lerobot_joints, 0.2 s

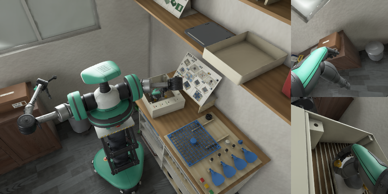R joints 72 123 -118 113 142 -37 -106, 169 -462 811, 1 0 -100, 67 74 0, 21, tips 13 28 124, 25 63 126, 6 65 125, -10 40 59, -22 40 53. L joints 65 113 -49 136 77 -69 58, 365 405 1095, 0 0 -100, -91 -42 0, 96, tips 15 12 123, 21 -106 124, 4 -106 125, -13 -107 122, -28 -104 102. Torso joints 289. Base. Camera -956 154 2271, 61 -28 -74, -42 -91 -1
{"right_j1.pos": 72.3, "right_j2.pos": 123.3, "right_j3.pos": -117.7, "right_j4.pos": 112.7, "right_j5.pos": 142.3, "right_j6.pos": -36.9, "right_j7.pos": -106.3, "right_grip.pos": 21, "right_thumb_x.pos": 13.3, "right_thumb_y.pos": 28.4, "right_thumb_z.pos": 124.0, "right_index_x.pos": 24.6, "right_index_y.pos": 63.3, "right_index_z.pos": 125.8, "right_middle_x.pos": 6.1, "right_middle_y.pos": 64.7, "right_middle_z.pos": 125.4, "right_ring_x.pos": -9.6, "right_ring_y.pos": 39.6, "right_ring_z.pos": 58.7, "right_little_x.pos": -21.6, "right_little_y.pos": 39.6, "right_little_z.pos": 53.2, "left_j1.pos": 65.0, "left_j2.pos": 113.4, "left_j3.pos": -48.5, "left_j4.pos": 136.2, "left_j5.pos": 77.2, "left_j6.pos": -69.4, "left_j7.pos": 57.6, "left_grip.pos": 100, "left_thumb_x.pos": 15.1, "left_thumb_y.pos": 12.0, "left_thumb_z.pos": 123.1, "left_index_x.pos": 21.1, "left_index_y.pos": -105.7, "left_index_z.pos": 124.2, "left_middle_x.pos": 4.0, "left_middle_y.pos": -106.2, "left_middle_z.pos": 125.3, "left_ring_x.pos": -12.5, "left_ring_y.pos": -106.9, "left_ring_z.pos": 121.5, "left_little_x.pos": -28.1, "left_little_y.pos": -104.4, "left_little_z.pos": 102.2, "t1.pos": 288.9, "forward.pos": 0.0, "left.pos": 0.0, "turn_left.pos": 0.0}

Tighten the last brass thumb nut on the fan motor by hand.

{"right_j1.pos": 72.8, "right_j2.pos": 116.4, "right_j3.pos": -114.3, "right_j4.pos": 106.8, "right_j5.pos": 135.9, "right_j6.pos": -52.6, "right_j7.pos": -117.7, "right_grip.pos": 23, "right_thumb_x.pos": 14.2, "right_thumb_y.pos": 27.5, "right_thumb_z.pos": 124.0, "right_index_x.pos": 24.6, "right_index_y.pos": 65.3, "right_index_z.pos": 125.8, "right_middle_x.pos": 7.1, "right_middle_y.pos": 65.7, "right_middle_z.pos": 125.4, "right_ring_x.pos": -9.6, "right_ring_y.pos": 39.6, "right_ring_z.pos": 59.0, "right_little_x.pos": -21.3, "right_little_y.pos": 39.5, "right_little_z.pos": 53.5, "left_j1.pos": 65.0, "left_j2.pos": 113.4, "left_j3.pos": -48.6, "left_j4.pos": 136.1, "left_j5.pos": 77.1, "left_j6.pos": -69.4, "left_j7.pos": 57.5, "left_grip.pos": 100, "left_thumb_x.pos": 15.1, "left_thumb_y.pos": 12.0, "left_thumb_z.pos": 123.1, "left_index_x.pos": 21.1, "left_index_y.pos": -105.7, "left_index_z.pos": 124.2, "left_middle_x.pos": 4.0, "left_middle_y.pos": -106.2, "left_middle_z.pos": 125.3, "left_ring_x.pos": -12.5, "left_ring_y.pos": -106.9, "left_ring_z.pos": 121.5, "left_little_x.pos": -28.1, "left_little_y.pos": -104.4, "left_little_z.pos": 102.2, "t1.pos": 288.9, "forward.pos": -0.1, "left.pos": -0.1, "turn_left.pos": 0.0}
